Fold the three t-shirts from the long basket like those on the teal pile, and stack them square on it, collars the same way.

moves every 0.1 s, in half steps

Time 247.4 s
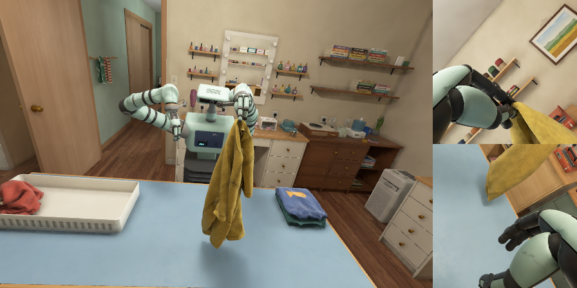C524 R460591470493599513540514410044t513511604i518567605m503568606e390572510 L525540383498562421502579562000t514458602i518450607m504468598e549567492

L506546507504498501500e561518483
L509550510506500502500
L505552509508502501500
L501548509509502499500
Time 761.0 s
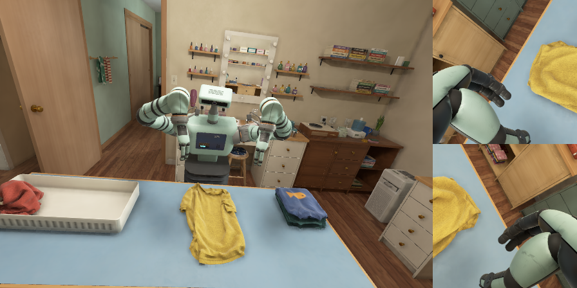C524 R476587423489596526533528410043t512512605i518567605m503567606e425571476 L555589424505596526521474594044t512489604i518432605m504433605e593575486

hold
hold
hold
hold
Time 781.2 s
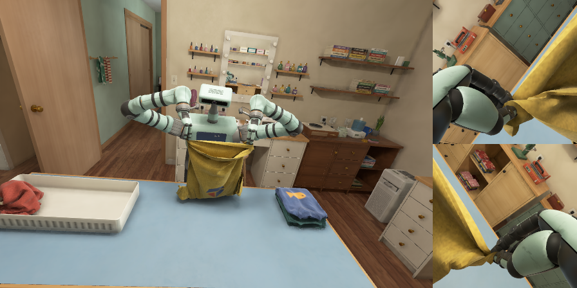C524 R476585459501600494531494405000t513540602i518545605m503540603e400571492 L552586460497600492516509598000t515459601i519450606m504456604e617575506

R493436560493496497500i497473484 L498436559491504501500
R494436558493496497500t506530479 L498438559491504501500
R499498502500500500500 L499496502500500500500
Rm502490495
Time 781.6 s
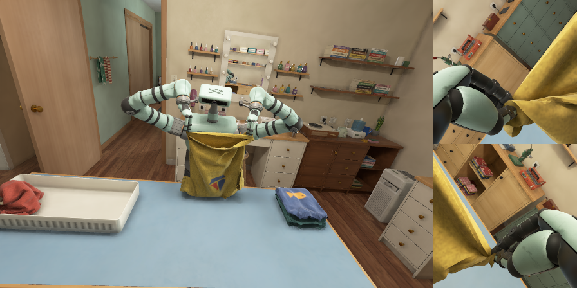C524 R475579464502600491532491406000t512541601i518545605m503541603e399568496 L551580465497599489517512598000t515459601i519450606m504456604e617571509

R501498498t506530479 L501510487
Ri497473484m502490494
Ri497473484
hold
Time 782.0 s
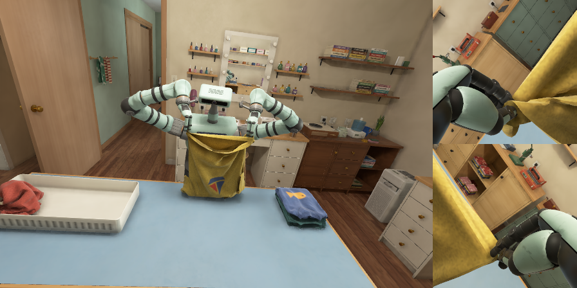C524 R475579464502600491532491406000t511545600i519543605m503539603e399568496 L551580465497599489517512598000t515459601i519450606m504456604e617572509

hold
R500500500t507526481m502491494
hold
hold
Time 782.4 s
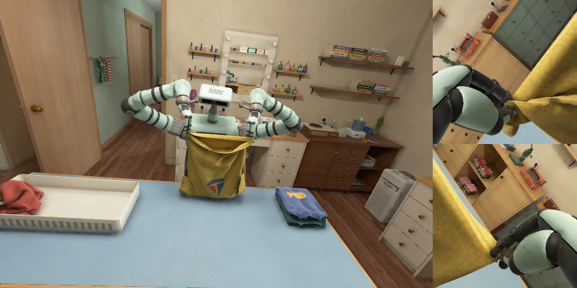C524 R475580463502600492532491406000t511546600i519543605m503539603e399568496 L551581464497599489517511598000t515459601i519450606m504456604e617572509

hold
hold
hold
Rt505512492i499487492m501496498
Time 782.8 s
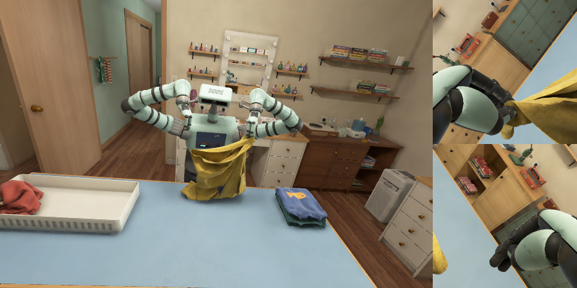C524 R475579464502600491532491406000t512558592i516530599m504534599e399568496 L551580465497599489517512598000t515459601i519450606m504456604e617572509

Rt505510493i499489493
Ri499488492
Rt506511492
hold
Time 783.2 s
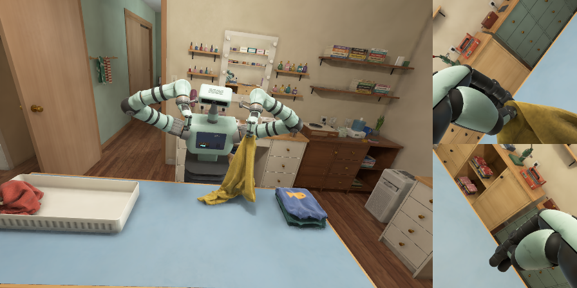C524 R475580464502600492532491406000t511557593i516531600m504534600e399568496 L551581465497599489517511598000t515459601i519450606m504456604e617572509

hold
hold
hold
hold
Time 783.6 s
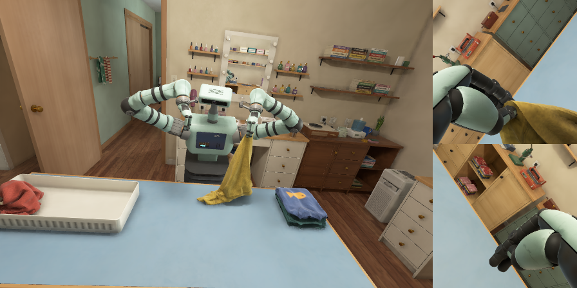C524 R475580464502600492532491406000t511557593i516531600m504534600e399568496 L551581465497599489517512598000t515459601i519450606m504456604e617572509

hold
hold
hold
hold
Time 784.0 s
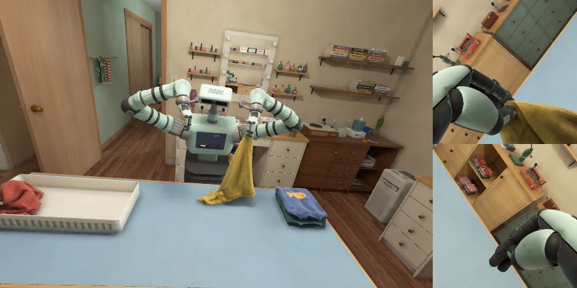C524 R475580464502600492532491406000t511557593i516531600m504534600e399568496 L551581465497599489517512598000t515459601i519450606m504456604e617572509

hold
hold
hold
hold
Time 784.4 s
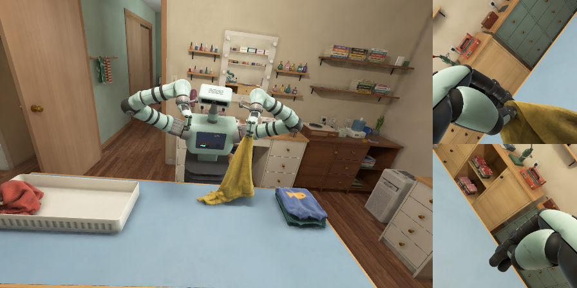C524 R475580464502600492532491406000t511557593i516531600m504534600e399568496 L551581465497599489517511598000t515459601i519450606m504456604e617572509

hold
hold
hold
hold
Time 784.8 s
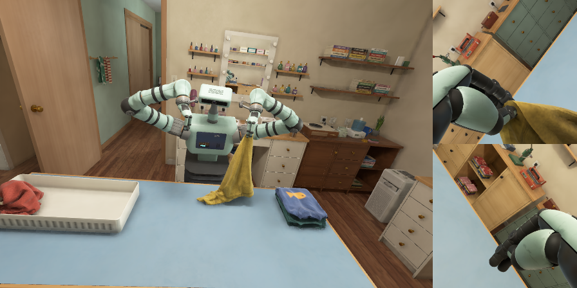C524 R475580464502600492532491406000t511557593i516531600m504534600e399568496 L551581465497599489517511598000t515459601i519450606m504456604e617572509

hold
hold
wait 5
R503514497500486500500t506510493i499488492
R508530490500472500500t504501500i500496497m500501501
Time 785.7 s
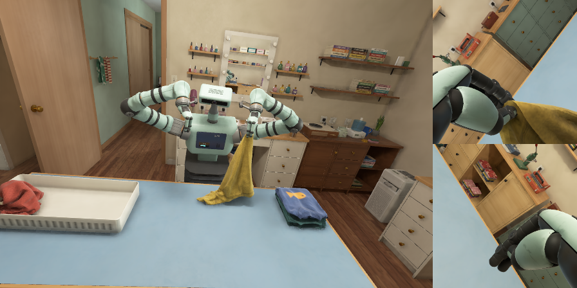C524 R476582463502600492539491408000t511557594i517531600m504534600e398569495 L552580465496599489517512598000t515459601i519450606m504456604e617572509

R507536488500468500500t502481509i501512504m499511504
R506536490500468500500t501476511i501514505m499511505
R508536490498468499500t501471510i501517504m499516505
R508536490498468499500t500475510i501512504m499512505
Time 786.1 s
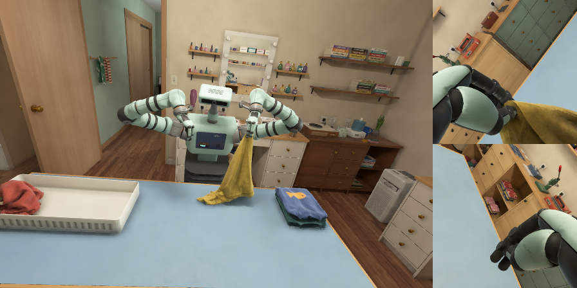C524 R477591459504600492560491421000t513556593i517536601m504535599e395578493 L551581465497599489517512598000t515459601i519450606m504456604e617572509

R508536490500468500500t500469511i501517504m499517506
R509536489500468500500t500474511i501513504m499514506
R509536489500470500500t500468511i501518504m499519506
R508536490500470500500t499473511i501513505m499514506
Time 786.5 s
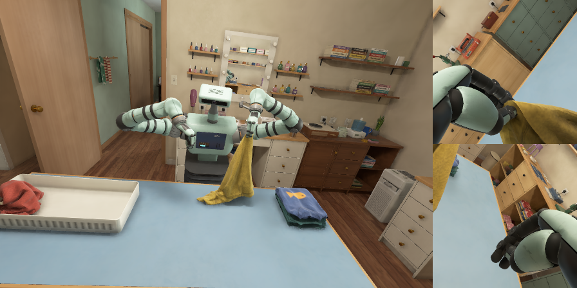C524 R478600456506600493578491438000t512553594i517537600m503543602e394587490 L551581465497599489517512598000t515459601i519450606m504456604e617572509

R508534490500468500500t500468512i501519506m499518506
R509534489500468500500t501475510i501515506m500506503
R509536489500468500500t501470510i501520505m500510502
R509536489499468502500t502479508i500512504m501503501
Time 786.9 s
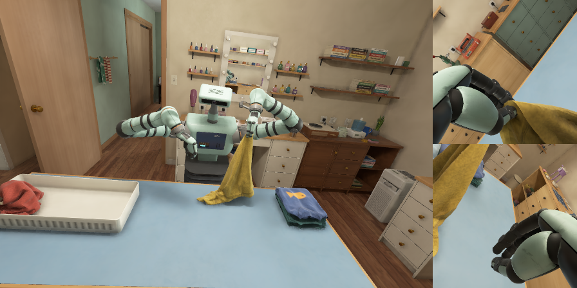C524 R479608453507600495591491459011t512529604i518552605m503554605e395596486 L551581465497599489517512598000t515459601i519450606m504456604e617572509

R509536489499470502500t502486502i500509501m501506500
R509536489500470500500t500497500i500502500m500501500
R509534489500468500500t500493500i500506500m500506500
R508534490500468500500t500499500i500501500m500501500
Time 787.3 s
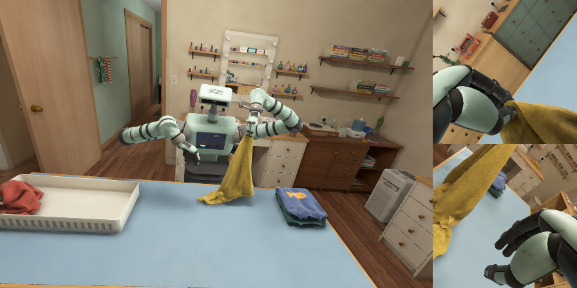C524 R481617449508600497598492483025t513521605i518558606m503558605e398604482 L551580465497599489517512598000t515459601i519450606m504456604e617572509

R508536490498470499500t500494500i500506500m500505500
R508532490497472501500t500490500i500510500m500509500
R507518494500482500500t500485500i500515500m500515500
R503504499500494500500t500482500i500517500m500517500
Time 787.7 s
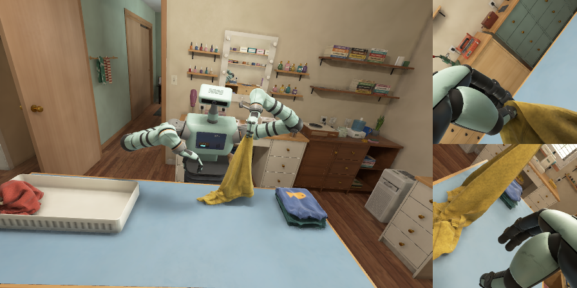C524 R482623446509600498600491500048t512510605i518570606m503570606e402610479 L551581464497599489517511598000t515459601i519450606m504456604e617572509

Rt500483500i500516500m500516500
hold
hold
R501500487499502502500t500501500i500498500m500499500 L503502475500502500500
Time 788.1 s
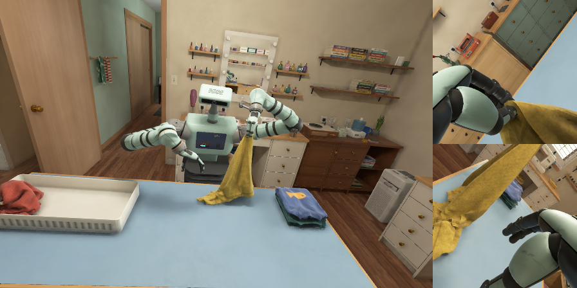C524 R482623446508600498600492500075t512495605i518583606m503583606e402610479 L551581464497599489517512598000t515459601i519450606m504456604e617572509

R502504473499504502500t500507501i499496501 L506506448497504501500
R503508465501504503500t500501500i500500499m500499500 L507508440497506501500
R503506465499504502500t500502499i500498499m500496499 L509508441496506499500
R503504467499506502500t500501499 L508506443496504500500
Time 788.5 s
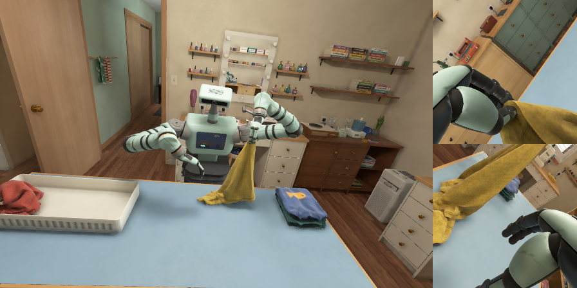C524 R483625438506600498600493496067t513499605i518580605m503579605e405611476 L553583450496599488521513597000t515459601i519450606m504456604e616577503

R502504468499506502500t500502500i500495500m500495500 L505506444496504500500
R502506468499504502500t500504500i500495500m500496500 L506508442496504500500
R502506468499504502500t500508500i500494500 L507508440496504500500
R503506467497506501500t500501500i500498500m500498500 L507506440496506500500e481534467
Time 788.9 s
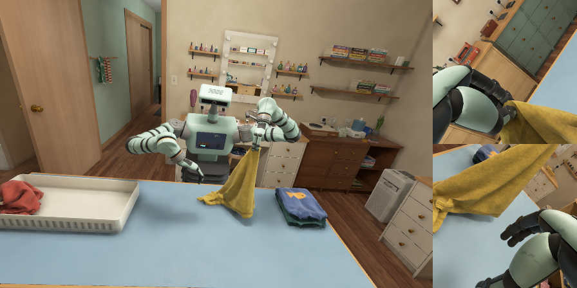C524 R483627430505600498600495493057t513505605i518574605m503575605e410611474 L555585436495599486525515596000t515459601i519450606m504456604e613582497

R505506467497506501500t500504500i500497500m500496500 L508506443
R508508469497504501500t500508500i500493500 L506514448496504500500
R509508471497504503500t500501500i500498500m500498500 L505518457496504500500
R510512474496504505500t500501500i500498500m500499500 L504526458496504500500
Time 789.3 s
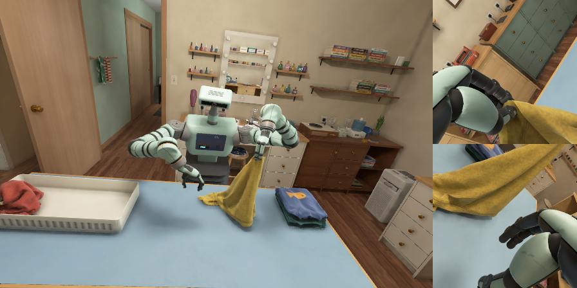C524 R485630423503600497599497490049t513509605i518570605m503571605e414612471 L556589424494599485528516595000t515459601i519450606m504456604e610589492

R510510474495504502500i500501500m500498500 L505526457496504500500
R510512470495504502500t500501500 L505528455496504500500
R510512470495504502500i500499500 L505528455495502502500
R510512470495504502500t500502500i500497500 L507526455495502502500
